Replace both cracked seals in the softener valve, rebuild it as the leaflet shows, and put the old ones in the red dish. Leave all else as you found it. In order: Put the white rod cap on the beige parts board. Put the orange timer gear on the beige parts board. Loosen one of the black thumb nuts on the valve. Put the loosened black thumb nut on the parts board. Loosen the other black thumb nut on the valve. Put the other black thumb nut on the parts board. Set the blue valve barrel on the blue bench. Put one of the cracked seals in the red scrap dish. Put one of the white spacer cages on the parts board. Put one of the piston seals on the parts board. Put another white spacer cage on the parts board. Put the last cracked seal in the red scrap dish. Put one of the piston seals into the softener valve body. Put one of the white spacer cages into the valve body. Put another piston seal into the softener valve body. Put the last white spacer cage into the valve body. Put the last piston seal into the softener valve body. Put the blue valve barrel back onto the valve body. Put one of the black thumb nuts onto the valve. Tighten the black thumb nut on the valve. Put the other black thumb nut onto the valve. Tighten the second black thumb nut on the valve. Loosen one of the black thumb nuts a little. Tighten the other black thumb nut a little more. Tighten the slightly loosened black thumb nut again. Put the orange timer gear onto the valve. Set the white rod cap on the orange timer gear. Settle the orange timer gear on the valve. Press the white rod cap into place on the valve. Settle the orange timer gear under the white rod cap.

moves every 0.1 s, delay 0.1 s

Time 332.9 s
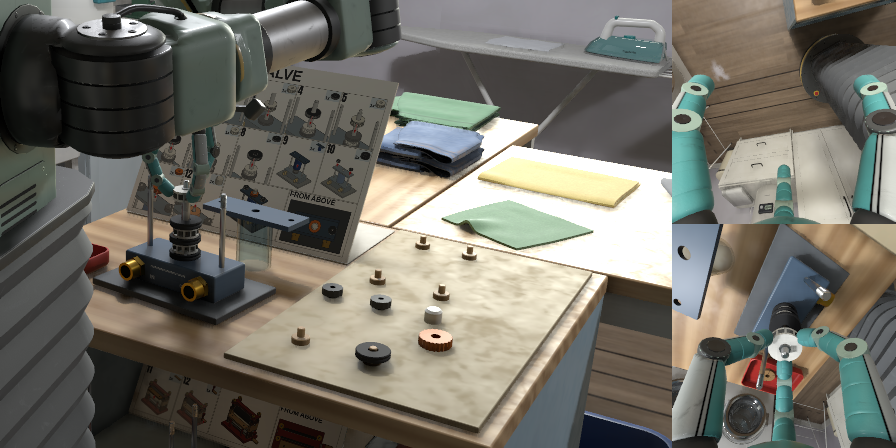C519 R457605579500600500448500414030t500479646i520512647m480512647e510536533 L348564556500600500599500485142t500582647i571459647m429459647e285525534

R500501499
R500501499
R500501498
R501501498
R501501498
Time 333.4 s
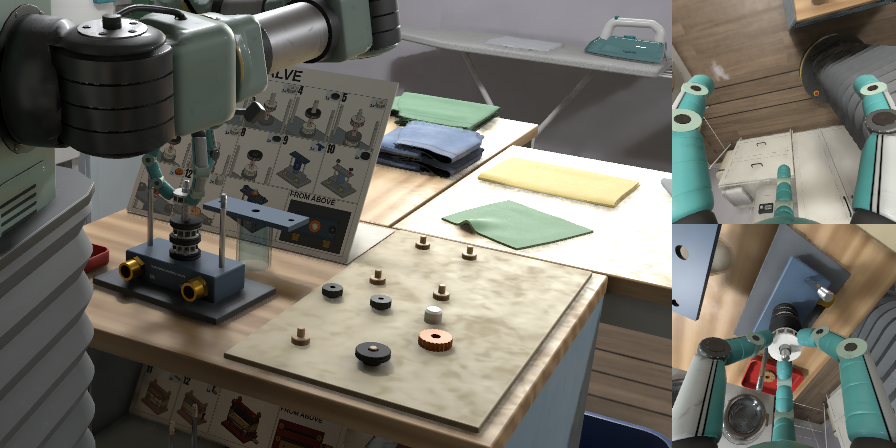C519 R457606579500600500448500414029t500479646i520512647m480512647e510537533 L348564556500600500599500485142t500582647i571459647m429459647e285525534

R501501499
R500501499
R500501499
R500502498
hold
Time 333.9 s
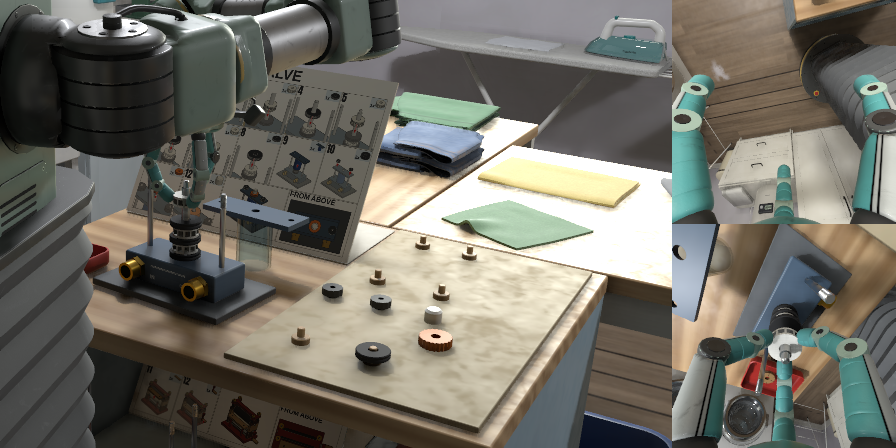C519 R457607579500600500448500414029t500479646i520512647m480512647e510537533 L348564556500600500599500485142t500582647i571459647m429459647e285525534

R501501498
R501501499
R501501499
R500501499
R500501499
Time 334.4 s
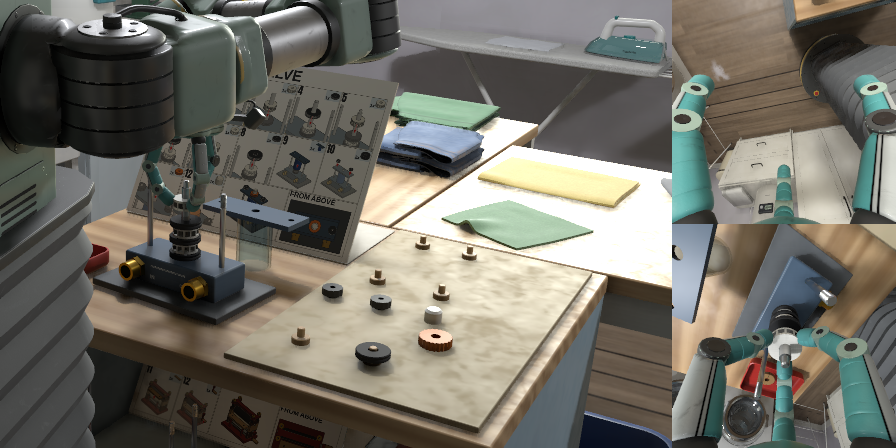C519 R457608579500600500448500414029t500479646i520512647m480512647e510538533 L348564556500600500599500485142t500582647i571459647m429459647e285525534

R500501499
R501501498
R501501498
R501501498
R500501499
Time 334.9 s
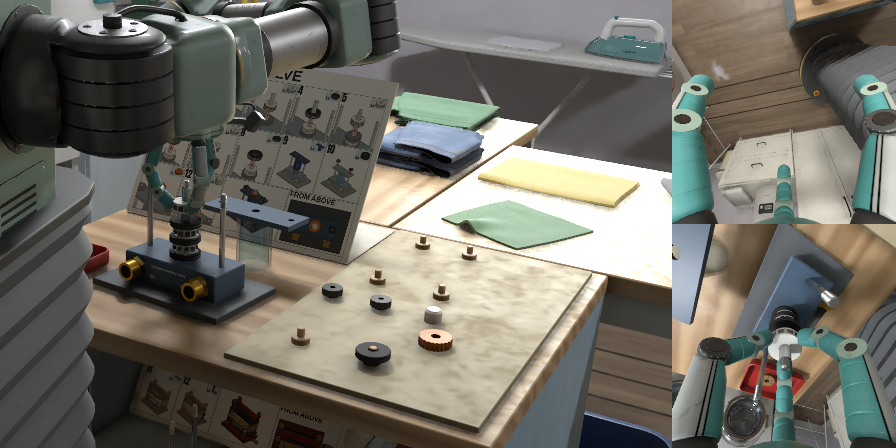C519 R457609579500600500448500414029t500479646i520512647m480512647e510539533 L348564556500600500599500485142t500582647i571459647m429459647e285525534

R500501499
R500501499
R501501499
R501501498
R500501498
